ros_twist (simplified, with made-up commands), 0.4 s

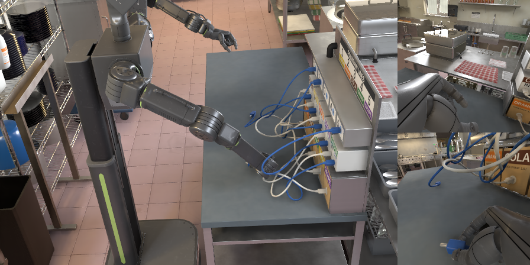R 500 -89 30, -54 48 -69, 67 74 0, 4, tips 12 28 104, 14 51 106, 5 38 52, -8 35 47, -18 35 42. L 446 365 332, 45 -54 -71, -76 -65 1, 15, tips 13 -20 104, 13 -59 105, 5 -36 63, -8 -34 55, -18 -33 50. Base. Camera 428 -1563 1178, -7 83 -55, 100 3 -9

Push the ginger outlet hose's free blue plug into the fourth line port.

right_twist: {linear: {x: -0.012, y: -0.007, z: 0.067}, angular: {x: -0.07, y: 0.13, z: -0.51}}
right_gripper: {position: 0.000}
right_thumb: {thumb_x: 0.000, thumb_y: 0.000, thumb_z: 0.000}
right_index: {index_x: 0.000, index_y: 0.000, index_z: 0.000}
right_middle: {middle_x: 0.000, middle_y: 0.000, middle_z: 0.000}
right_ring: {ring_x: 0.000, ring_y: 0.000, ring_z: 0.000}
right_little: {little_x: 0.000, little_y: 0.000, little_z: 0.000}
left_twist: {linear: {x: 0.000, y: -0.001, z: 0.000}, angular: {x: 0.00, y: 0.00, z: 0.00}}
left_gripper: {position: 0.014}
left_thumb: {thumb_x: 0.000, thumb_y: 0.000, thumb_z: 0.000}
left_index: {index_x: 0.000, index_y: 0.000, index_z: 0.000}
left_middle: {middle_x: 0.000, middle_y: 0.000, middle_z: 0.000}
left_ring: {ring_x: 0.000, ring_y: 0.000, ring_z: 0.000}
left_little: {little_x: 0.000, little_y: 0.000, little_z: 0.000}
cmd_vel: {linear: {x: 0.000, y: 0.000}, angular: {z: 0.000}}
